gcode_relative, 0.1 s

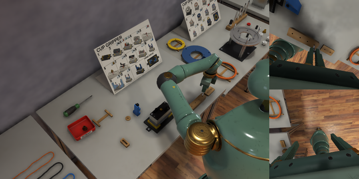R 330 -360 232, 0 0 -100, -77 -64 0, 110. L 470 -18 93, 0 0 -100, 73 -69 0, 8. Base. Camera -325 598 1184, 62 -17 -76, -26 -97 0

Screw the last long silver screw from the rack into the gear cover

T2 G91 G1 X-0.4 Y1.0 Z20.3 A0.0 B-0.1 C0.2 S0.0
